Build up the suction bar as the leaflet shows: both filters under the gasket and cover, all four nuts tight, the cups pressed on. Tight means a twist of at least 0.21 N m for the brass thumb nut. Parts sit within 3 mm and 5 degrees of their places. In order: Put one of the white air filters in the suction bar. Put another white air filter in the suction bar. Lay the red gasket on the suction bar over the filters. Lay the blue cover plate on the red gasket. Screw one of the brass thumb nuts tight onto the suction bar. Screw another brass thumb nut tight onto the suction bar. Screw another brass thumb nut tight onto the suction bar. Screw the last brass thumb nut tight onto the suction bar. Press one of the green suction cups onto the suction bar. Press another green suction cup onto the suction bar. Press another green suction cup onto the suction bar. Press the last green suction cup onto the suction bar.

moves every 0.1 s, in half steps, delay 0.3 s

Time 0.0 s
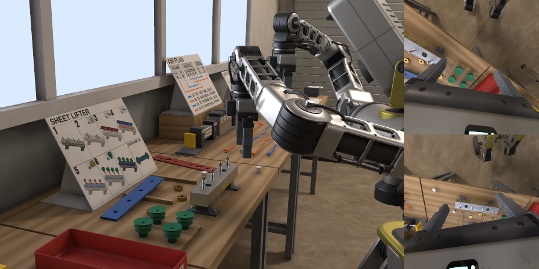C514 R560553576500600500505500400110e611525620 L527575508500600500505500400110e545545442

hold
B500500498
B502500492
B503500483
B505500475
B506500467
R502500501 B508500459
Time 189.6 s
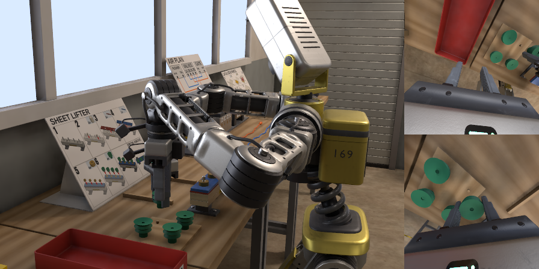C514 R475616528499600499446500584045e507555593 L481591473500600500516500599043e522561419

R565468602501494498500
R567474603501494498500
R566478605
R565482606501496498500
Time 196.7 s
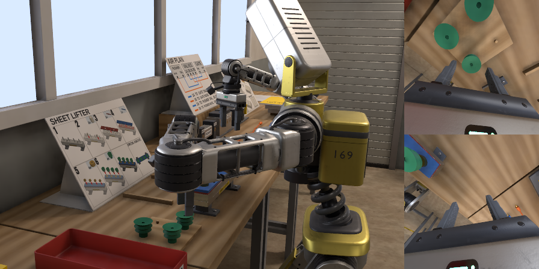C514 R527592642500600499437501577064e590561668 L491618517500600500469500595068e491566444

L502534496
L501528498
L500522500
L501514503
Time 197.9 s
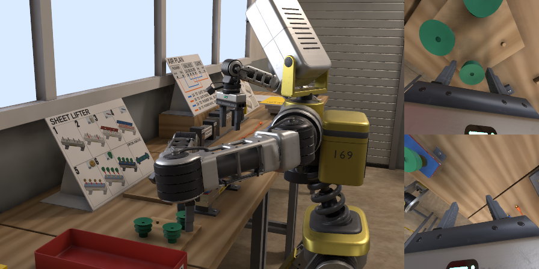C514 R527592642500600499437501577064e590561668 L492629516500600500470500595068e491571444

hold
L501500498500500500492
hold
L500500500
hold
L500498500
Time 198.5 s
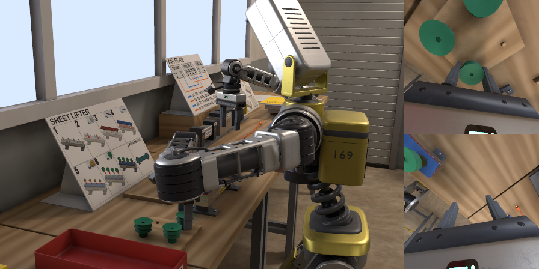C514 R527592642500600499437501577064e590561668 L492629516500600500469500595046e491571444

L500482500
L501460503500496500500
L505436516500492500500
L512418535500490500500e473458540
L521416562498486499500e460450572
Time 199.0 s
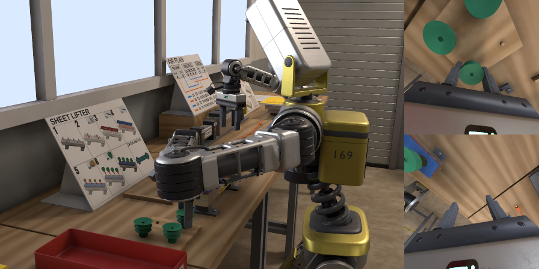C514 R527592642500600499437501577064e590561668 L492627516500600500470500595045e491570444

L530424584498484499500
L536438598500482500500
L538450604502480501500
L537462606501482498500
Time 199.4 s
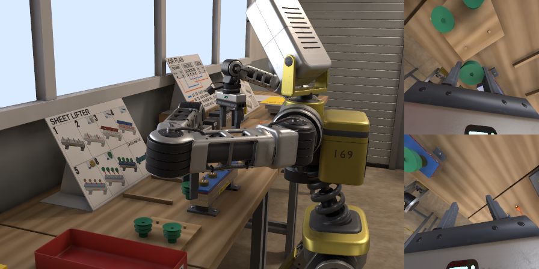C514 R527592642500600499437501577064e590560668 L495609527500600500460500592046e486562453

L536468607501482498500
L537476610502482501500
L538484611502484501500e513472616
L540496607502486501500e523478610
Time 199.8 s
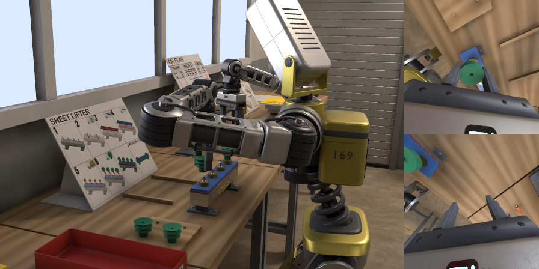C514 R527592642500600500437500577064e589561668 L503599547500600500449501586046e479553479

L539508600502488501500e529492599
L530516580e525504575
L519520552
L509522527
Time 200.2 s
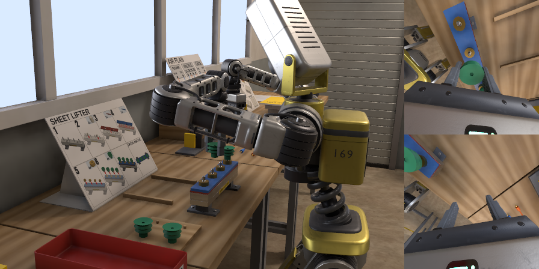C514 R527592642500600500437501577064e590560668 L513596574500600499438500578046e482548506

L503520513
L500512504
L499504502
hold
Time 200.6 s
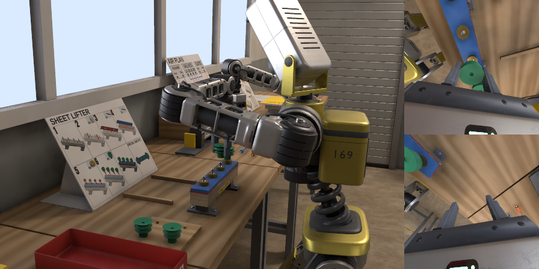C514 R527592642500600499437501577064e590561668 L517599583500600500437500577046e486549518

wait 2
L498504499500498500500
L498510499
L500512500
L502512501
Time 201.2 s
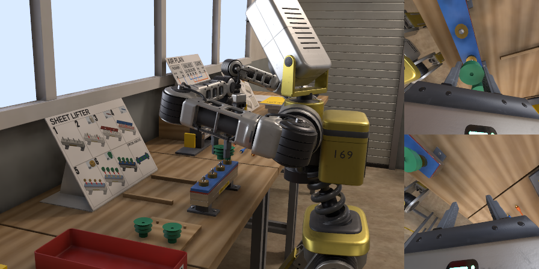C514 R527592642500600499437501577064e590561668 L517601584500600500437500577046e486550519

L502512501
L500510500
L498510499
L498512499
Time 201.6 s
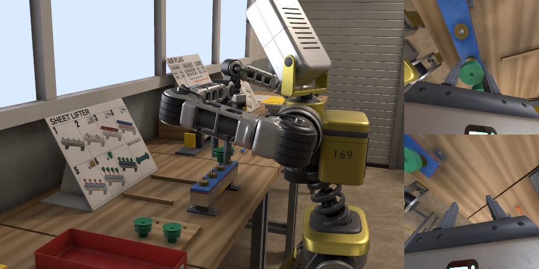C514 R527592642500600499437501577064e590561668 L517604584500600500436500577046e486551519

L500512500
L500510500
hold
hold
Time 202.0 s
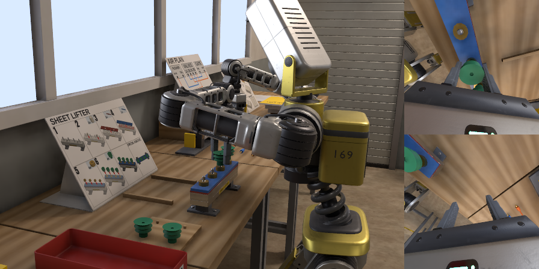C514 R527592642500600499437501577064e590561668 L517606584500600500436500577046e486552519

hold
hold
hold
L499504502
L499500502
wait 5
L499498502
hold
L500498500
hold
hold
hold
hold
L500498500500500500519
